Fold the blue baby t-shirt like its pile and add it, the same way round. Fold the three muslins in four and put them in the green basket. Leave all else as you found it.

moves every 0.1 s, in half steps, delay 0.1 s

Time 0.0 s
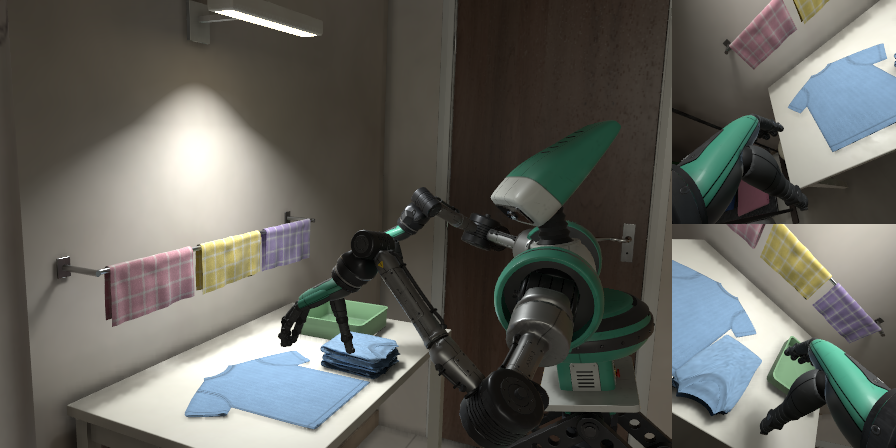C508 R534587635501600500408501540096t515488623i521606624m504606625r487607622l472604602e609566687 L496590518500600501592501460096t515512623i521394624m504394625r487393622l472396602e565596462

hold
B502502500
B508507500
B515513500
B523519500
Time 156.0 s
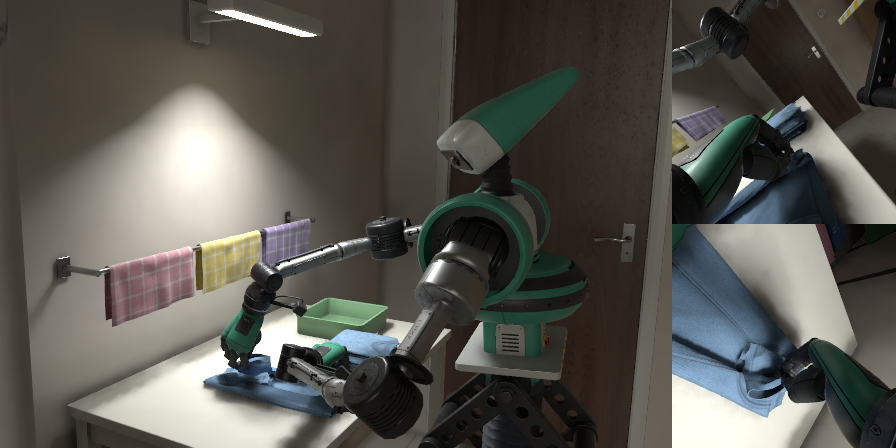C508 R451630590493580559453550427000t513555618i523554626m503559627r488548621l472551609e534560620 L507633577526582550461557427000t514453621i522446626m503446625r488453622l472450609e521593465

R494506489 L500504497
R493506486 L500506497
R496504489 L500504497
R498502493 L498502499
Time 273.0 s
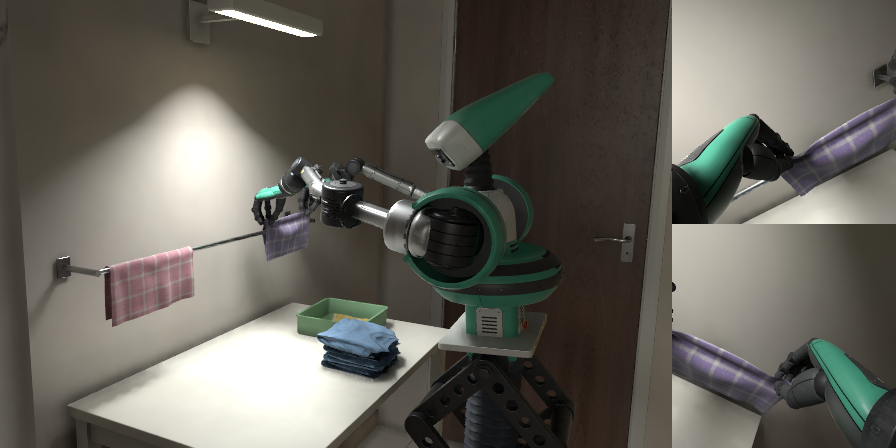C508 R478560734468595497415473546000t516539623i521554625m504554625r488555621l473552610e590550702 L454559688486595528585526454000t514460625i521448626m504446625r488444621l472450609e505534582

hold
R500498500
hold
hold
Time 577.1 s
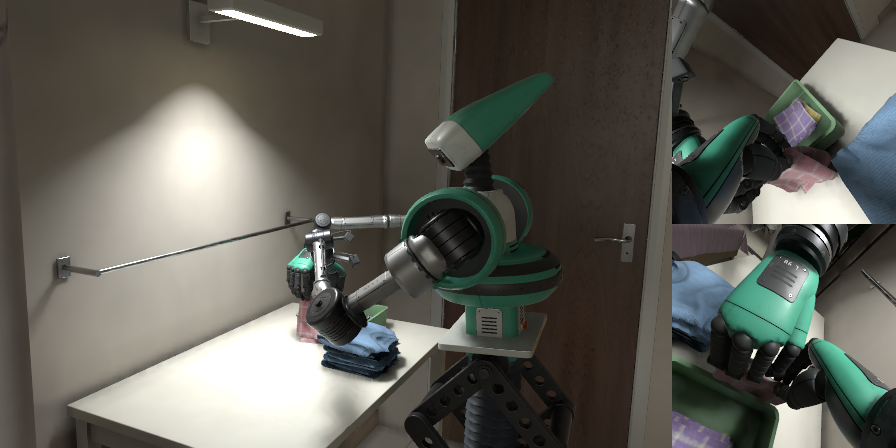C508 R483612667499600497453497412000t515536624i521549625m505550625r487547622l473549609e575558697 L500610658483598514453505412001t516457623i521437624m504447627r488447621l473445609e503589552

R531506540 L532504539t500493498
R531506540 L531504540t500491497i500503499m500507497
R530508542 L530506542t500489496i500504499
R528510541 L528510541t501488495i500505498m500508496e508488531
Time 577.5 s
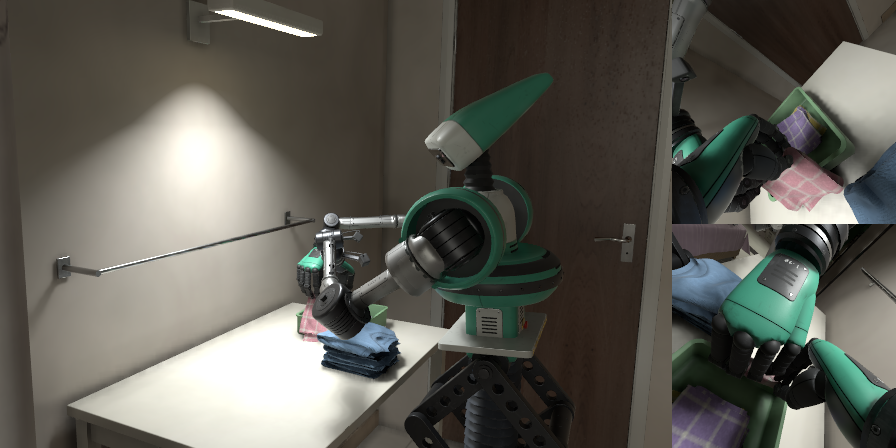C508 R491613677499600497453497412000t515536624i521549625m505550625r487547622l473549609e583558700 L507611668484598514453505412000t516457624i521437625m504446627r488447621l473445609e507588562

R527512542e523494507 L528512541503500500500t501486495i499506499e500480524
R527512539 L527512539t501486494i499506498m501509496e497476524
R524512539 L525514538503500500500e499476523
R524518537 L525516535504500498500t501486494r500501500l500501500e500478524
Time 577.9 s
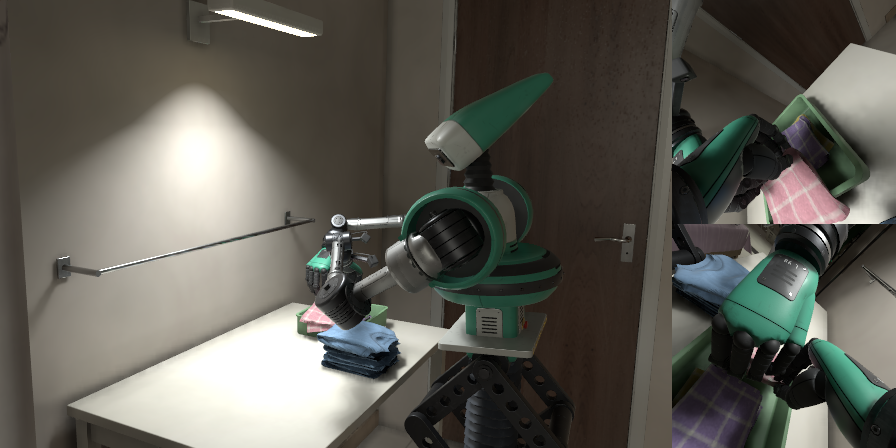C508 R497616685499600497453497412000t515536624i521549625m505550625r487547622l473549609e588558701 L513614676484597515453506412000t516456623i520437625m504446627r488447621l473445609e507583568

R524516537 L524516534i500506498e502478523
R522518533 L522516533504500498500e503478524
R519518533 L521516531e504480522
R518518531 L519516530504500498500e504480522
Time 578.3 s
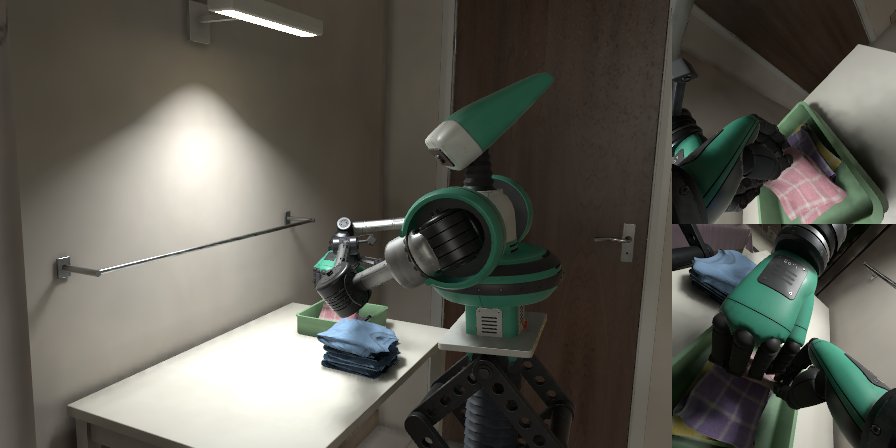C508 R501619692499600497453497412000t515536624i521549625m505550625r487547622l473549609e590558701 L517617683484597517453508412000t516456623i521437624m504446627r488448621l473446609e507580571

R518518529 L516518527e506482521
R516518524 L514516523504500498500e505482518
R513518522 L516516522e507484517
R511516520 L513516519504500498500t501487495i500505499e507488517
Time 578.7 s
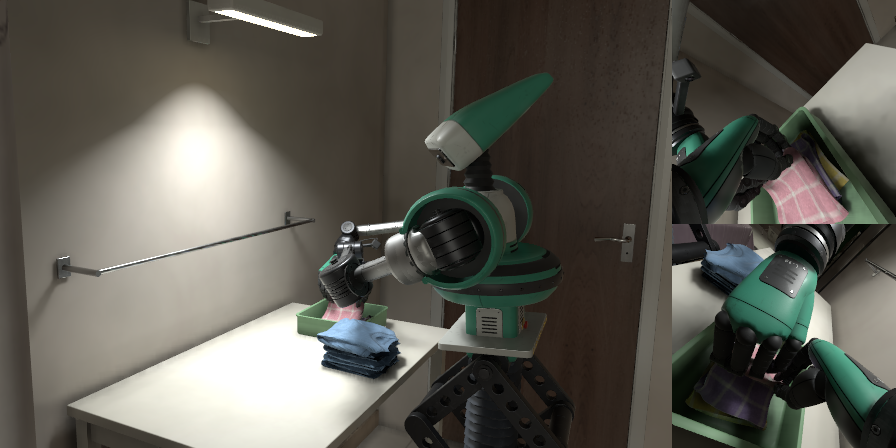C508 R505623698499600497453497412000t515536624i521549625m505550625r487547622l473549609e592559701 L521621689486597519453510412000t516456623i521437624m504446627r488448621l473446609e508576576

R511516518 L511518518t500489496m500509496e509494514
R510514516 L508514515503500500500t501487495e509496514
R507512514 L508512512503500500500t500489496e508496509
R503508508 L505506507t500494498i500502500m501507497e505496504
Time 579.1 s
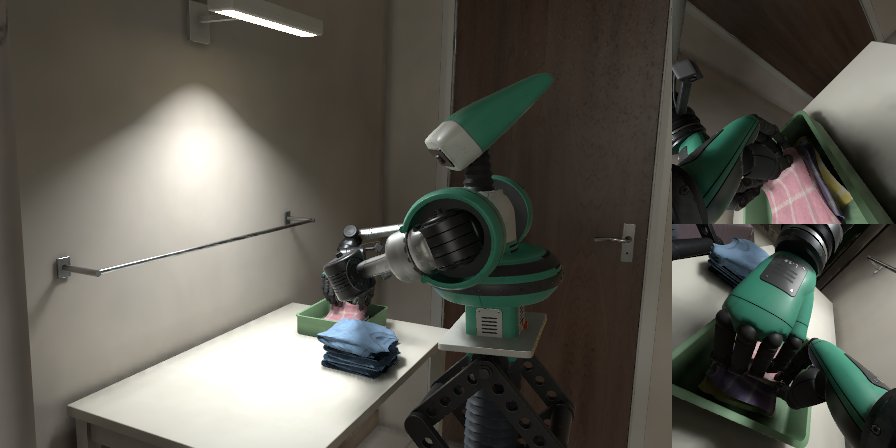C508 R507626702499600497453497412000t515536624i521549625m505550625r487547622l473549609e592560701 L523625693486597520453512412000t516456624i521437625m504446627r488448621l473446609e510574579

R503502503
hold
hold
hold
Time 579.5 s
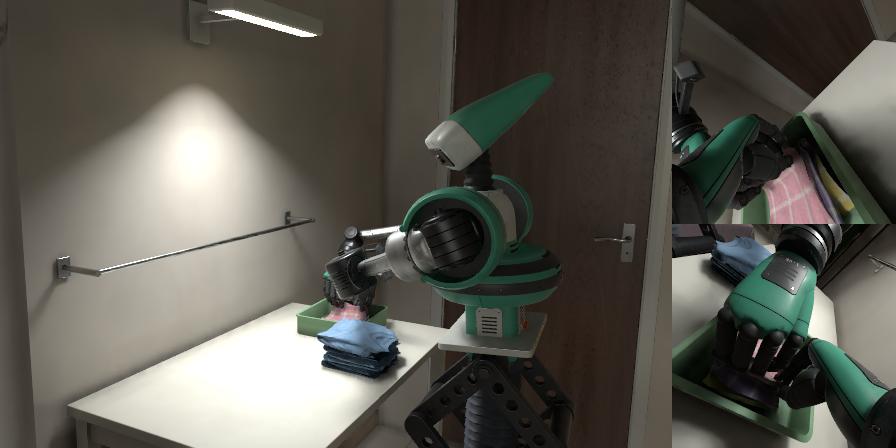C508 R508627703499600497453497412000t515536624i521549625m505550625r487547622l473549609e592560701 L524625694486597521453513413000t516457624i521437625m504447627r488448621l473446609e511573580

R500500500t502518494 L500502500i500502499
R500502500t502513496i499495498m500499499r500504500l499504500 Lt499499499i500501499m500502497r500497501l499497500
Rt501502499i500507501m499508500r500511501l498513501 L502502501501500498500t499507500i500499500m500494498r500491501l499491500
Rt500494500i500514500m499514500r500515501l499514500 Lt499513500i500499500m500490498r500492500l500490500
R500500500t500491500i500514499m500514500r501510499 Lt499514501i500498501m500489499r500492499l500492500
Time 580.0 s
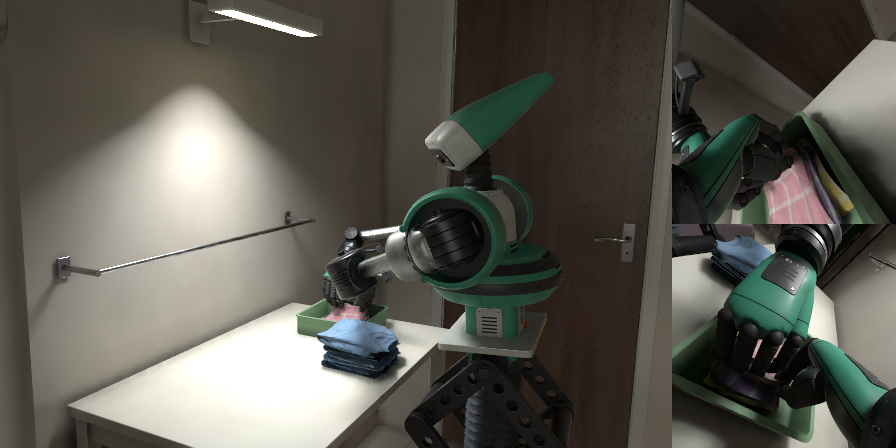C508 R508628703499600497453497412000t515537624i521552626m504552625r487552622l472554610e592560701 L524626694487597522453513413002t516459624i521437625m504445626r488445622l472443609e511573580

R500500503m500508500r500508499l501506499 Lt500508501m500494500r500494500l501494500e496492502
Rt500497500i500504500l501505500 L502498501
R502498501503500500500l501503500 L502498501503500500500l500498500e495492503
R502498501504500498500 L503498503504500498500e496496499
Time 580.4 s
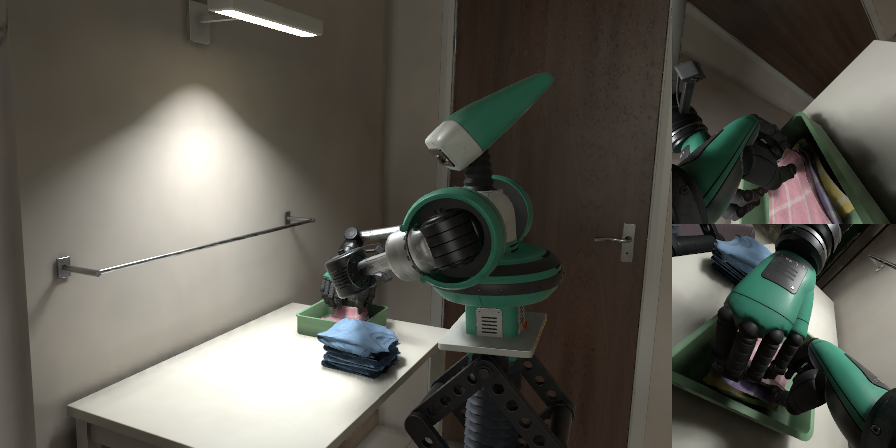C508 R508628703499600497453497412022t515529624i521565625m504565625r487565622l472567609e592560701 L524626694487597522453514413021t515471625i521435626m504435625r488435622l473433609e511572580

R503496503505500497500i500499500 L502498504e499496502
R502496504507500495500 L503496505503500497500
R503496505507500495500 L503494505
R503494505504500498500 L503494505
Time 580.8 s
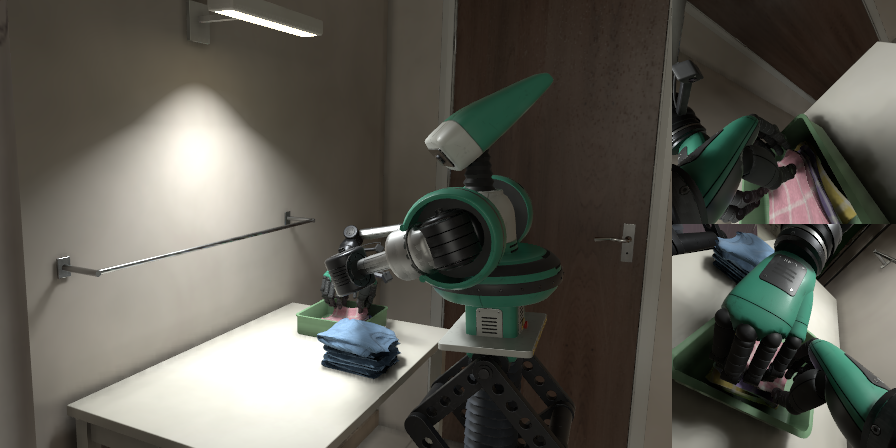C508 R508627704501600501453502412021t515529624i521565625m504565625r487565622l473567609e592560701 L525626695488596524453516413021t515471625i521435626m504435625r488435622l472433609e511572581

R505492507 L503492505
R505488507 L505490507
R503486505 L505486507
R502484504 L502484504
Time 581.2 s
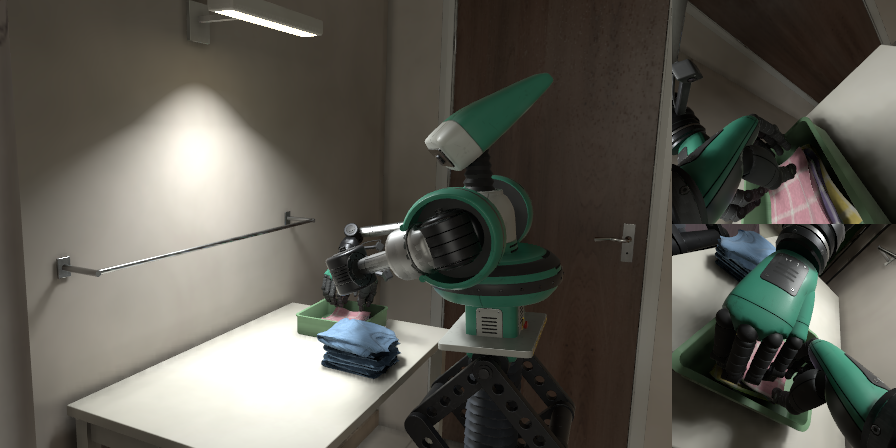C508 R509625706502600503453504412021t515529624i521564625m504565625r487565622l473567609e593559702 L526624696489596524453516413021t515471625i521435626m504435625r488435622l472433609e512571582

R502484501 L502484501
R501482498 L500482500
R501480498499500502500 L500480500
R500476500 L498476499499500502500
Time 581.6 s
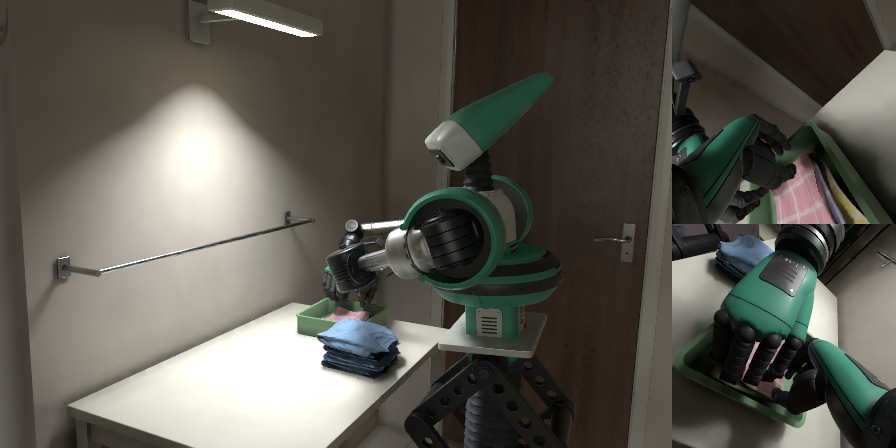C508 R509623706502600503453504412021t515529624i521564625m504565625r487565622l473567609e593558702 L526621697489596524453516413021t515471625i521435626m504435625r488435622l472433609e511570582

R500474500497500500500 L500474497497500503500
R498474496496500502500 L498474496
R498474493496500502500 L498472493496500502500
R496472489496500502500 L498470490496500502500
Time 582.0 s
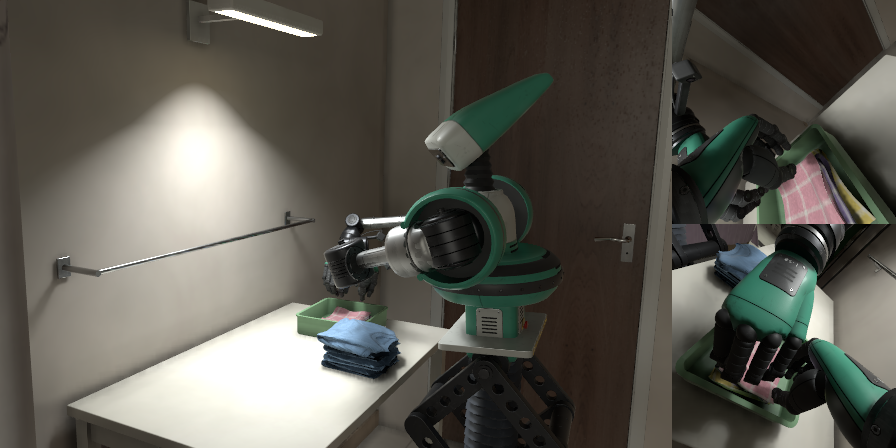C508 R509618706501600501453501412021t515529624i521564625m504565625r487565622l473567609e594557702 L526616696487596523453515413021t515471625i521435626m504435625r488435622l472433609e510567582

R495470485 L496470486496500502500
R495470482496500502500 L493470483496500502500e480470493
R495470482496500502500 L493472483496500502500e478460492
R498480487 L496480489
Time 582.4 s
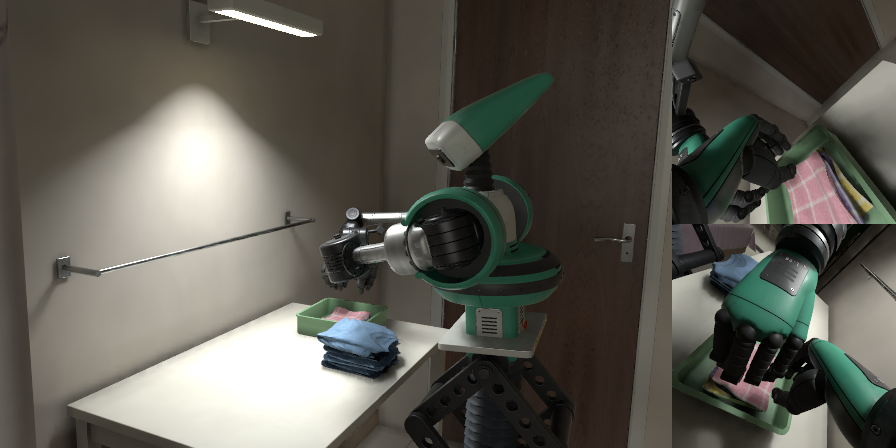C508 R508612703499600499453499412021t515529624i521564625m504565625r487565622l473567609e595555702 L525610694486597520453511413021t515471625i521435626m504435625r488435622l472433609e507563581

hold
R500500500
hold
R502498501t500497500i500503500m500503500r500503500l500504500 L498498499t500502500i500499500m500498500r500498500l500498500
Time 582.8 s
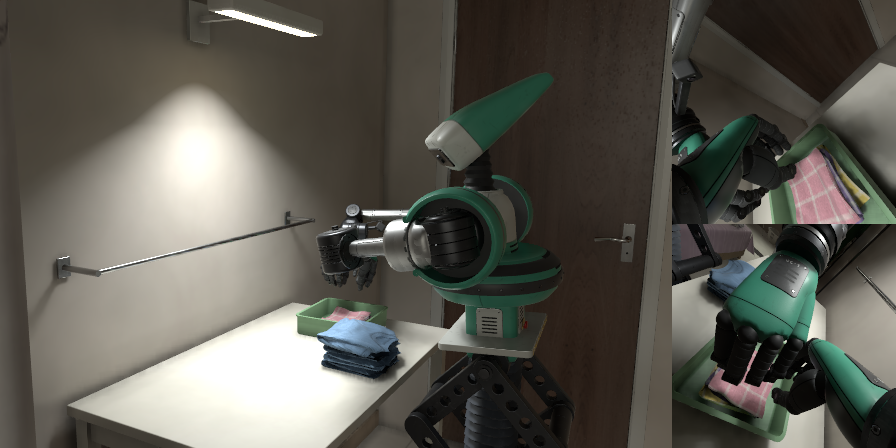C508 R508609701499600498453497412021t515529624i521564625m504565625r487565622l473567609e595555702 L524608692486597519453510412021t515471625i521435626m504435625r488435622l472433609e505560580

R505492507t500491500i500509500m500508500r500509500l500509500 L495490488498496499500t500508500i500493500m500492500r500492500l500493500
R511484512499502502500t500486500i500514500m500513500r500514500l500514500 L488482477498492496500t500513500i500488500m500487500r500487500l500488500
R514476517499504502500t500483500i500517500m500516500r500516500l500514500 L484474467500490494500t500516500i500484500m500484500r500485500l500486500
R515474519500504500500t500483500i500517500m500517500r500517500l500516499 L482472463498490493500t500517500i500483500m500483500r500483500l500484499
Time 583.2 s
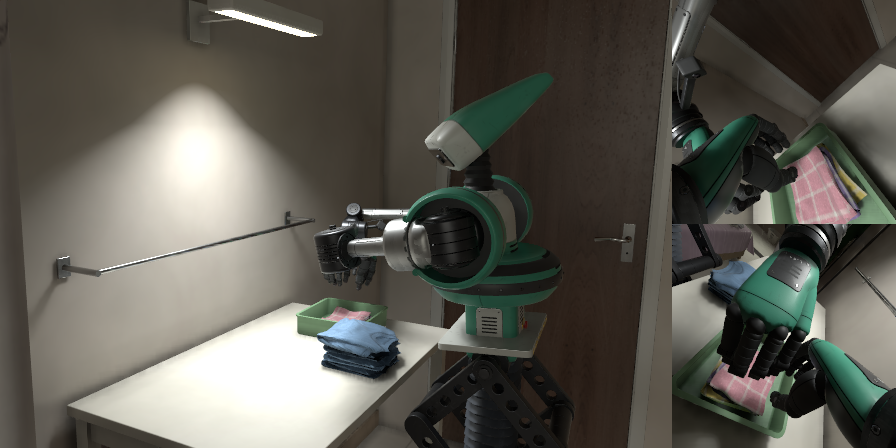C508 R509608703499600497452497412038t515521624i521573625m504573625r487574622l473576609e596554703 L523606690486597518455510411035t515478625i521428626m504428625r488427622l472425610e503559578

R517470520500504500500t500482500i500517500m500517500r500517500l500515497 L482470457498488493500t500518500i500483500m500483500r500484500l500486498
R520470523497506500500t500483500i500517500m500517500r500517500l500514495 L479470455497486492500t500518500i500483500m500483500r500484499l500487496
R521472524497508500500t500484499i500515499m500517500r500516500l500509496 L475468449497484492500t500517498i500487499m500483500r500484500l500488495e466482451
R524474524499508502500t500490498l499508496 L474470445499484492500t500511498i500490499l500490495e467482447
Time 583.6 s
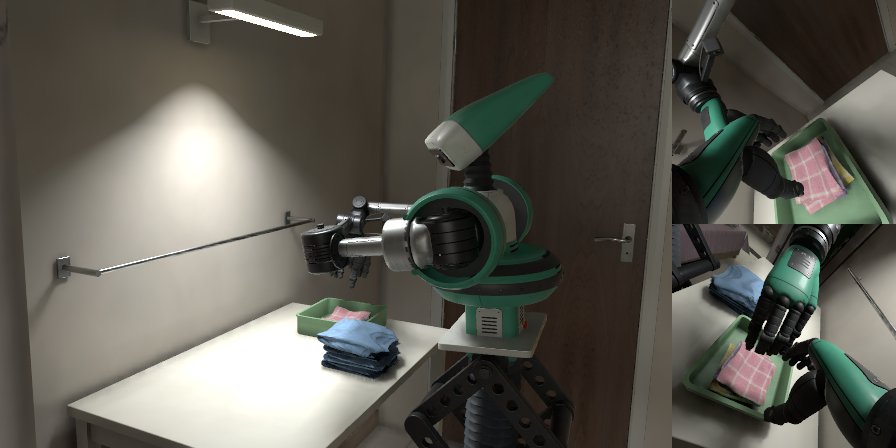C508 R513601708498600496449496414089t515495625i521600626m504598626r487599622l473598606e601552703 L518599680490598516465511407087t515504625i521402626m504403626r488404622l472404607e494556567

R524476521499508502500i500504499 L472476438498484493500i500494498r500493500
R524478518499510502500 L472480435498482493500r500497500
R525486517497512500500 L470486431500482494500
R527488518497512500500 L468490430498482496500m500499500
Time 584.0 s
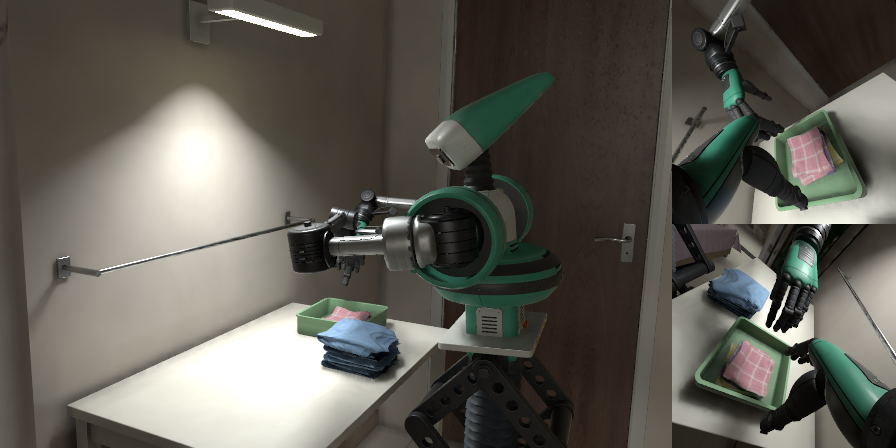C508 R518597712496600495443494418096t515488623i521606624m504607626r487606622l472604602e607550703 L513594667493599515478513403096t515512623i521398625m504394626r487394622l472396603e487555553

R530488518499514502500 L465492427498480496500
R530488518499516502500 L465492424498480496500e484492425
R531488516499518502500 L465492422500480497500e487492420
R531488514499518502500 L466492420500478497500e493496420
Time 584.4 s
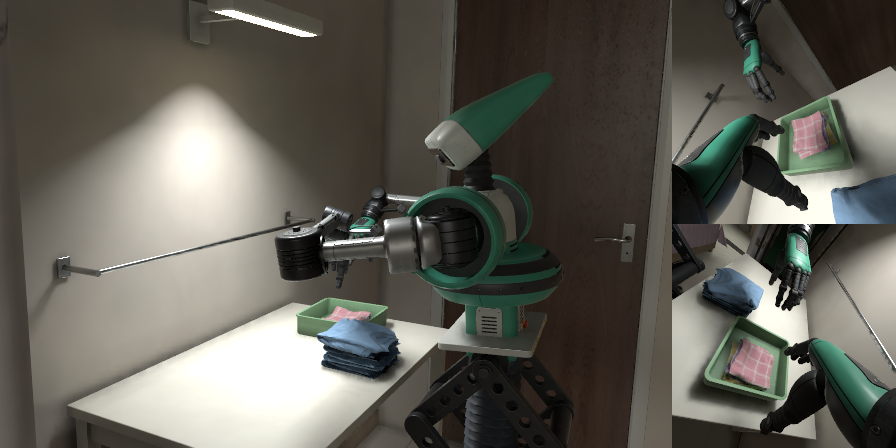C508 R523595715495600495435493424096t515488623i521606624m504607626r487606622l472604602e612549703 L506593654494599514490513401096t515512623i521399626m504394626r487393622l472396602e484554542

R534488513497518503500 L465492419500478494500e499496416
R534490513497520503500 L463494417498480496500
R533492510499520502500 L462494419500480497500
R533492508499522502500 L463496420500480497500
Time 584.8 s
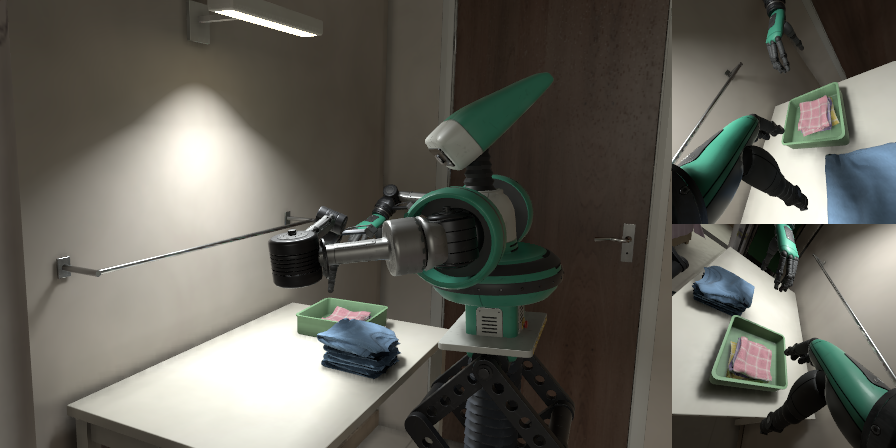C508 R530592718493600494426491434096t515488623i521606624m504607626r487607622l472604602e622546701 L499591637494599513506514401096t515512623i521399626m504394626r487393622l472396602e484553524

R533492508497522503500 L465496422500480497500
R534492506497522503500 L465496422500480497500
R531494504497522503500 L466496423500482497500
R530496502499524502500e544488480 L468496427500482497500
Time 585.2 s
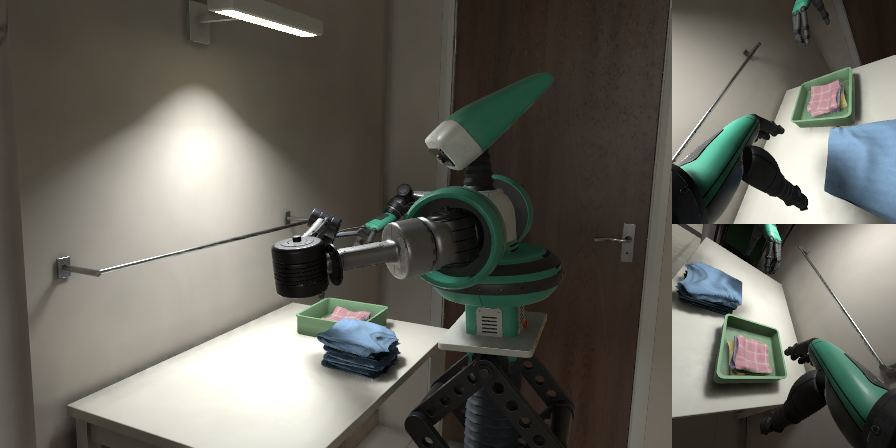C508 R536591719490599494416489446096t515488623i521606624m504607626r487607622l472604602e632542698 L491590620494599514521514403096t515512623i521399626m504394626r487393622l472396602e487553506

R528496501499522502500 L468498430500484497500e531484437
R527496500499522502500 L470498434498484499500
R527498497499520502500 L472498438500486500500
R527498497499520502500 L475500441501486498500
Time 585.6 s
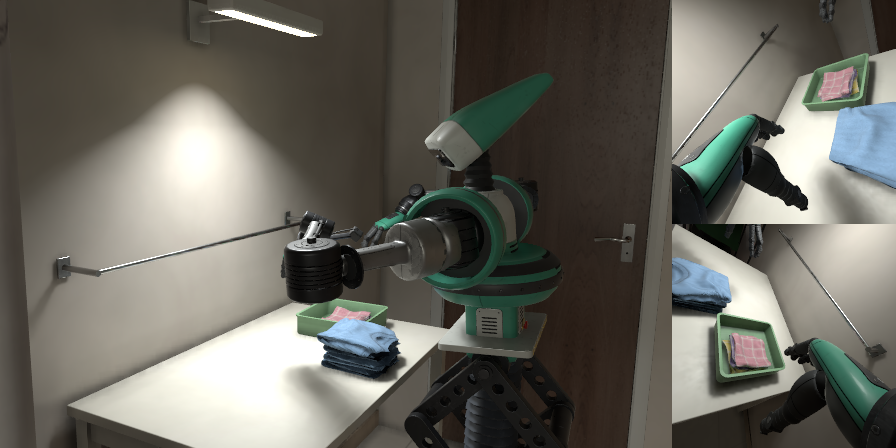C508 R542590720488599495409487461096t515488623i521606624m504607626r487607622l472604602e640539693 L484590606494599513533514407096t515512623i521399626m504394626r487393622l472396602e494550492

R522498496497518503500 L476500445501488498500
R520498496499518504500 L478498452500488500500
R517500496499516502500 L482500457500490500500
R514500496500512500500 L485500463500492500500
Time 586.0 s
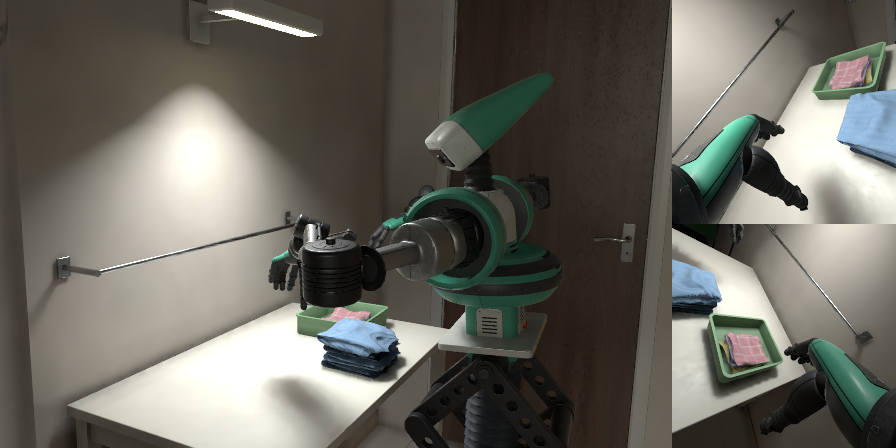C508 R547590719485599496405485474096t515488623i521606624m504607626r487607622l472604602e647536688 L479589594493599514542515410096t515512623i521399626m504394626r487393622l472396602e501549481

R508500497500508500500 L490500478498494499500
hold
L497500500500500500500
hold
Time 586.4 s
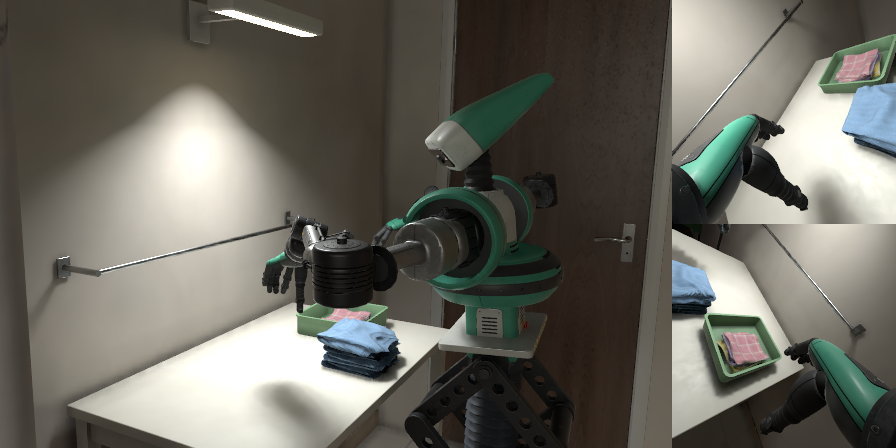C508 R549590718485599497403485480096t515488623i521606624m504607626r487607622l472604602e650535686 L477590589493599513546515412096t515512623i521399626m504394626r487393622l472396602e505548478

L500500500
hold
hold
hold
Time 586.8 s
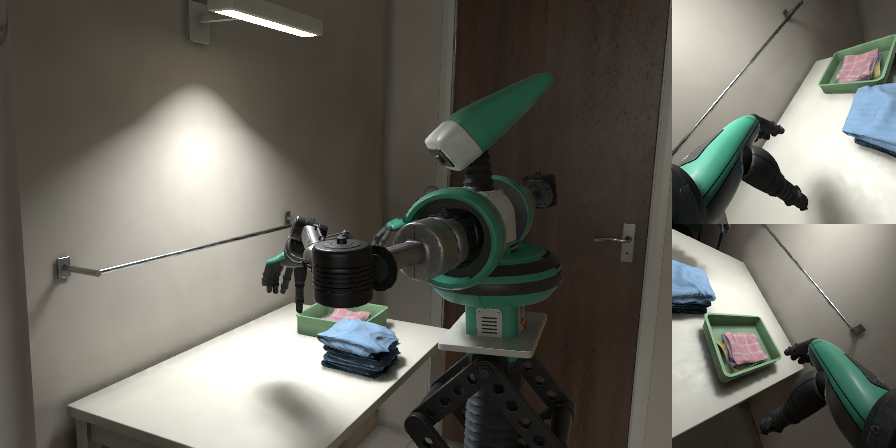C508 R549590718485599497403485480096t515488623i521606624m504607626r487607622l472604602e650535686 L477590589493599513545515412096t515512623i521399626m504394626r487393622l472396602e505548478

hold
hold
hold
hold
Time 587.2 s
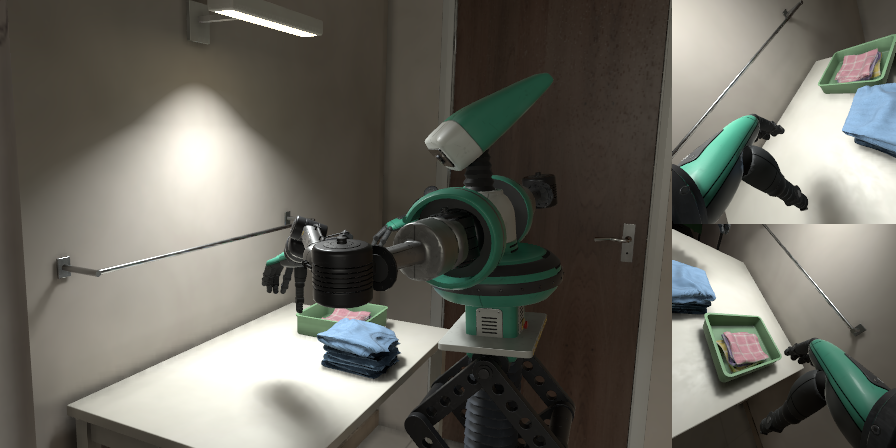C508 R549590718485599497403485480096t515488623i521606624m504607626r487607622l472604602e650535686 L477590589493599513545515412096t515512623i521399626m504394626r487393622l472396602e505548478

hold
hold
hold
hold
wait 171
done
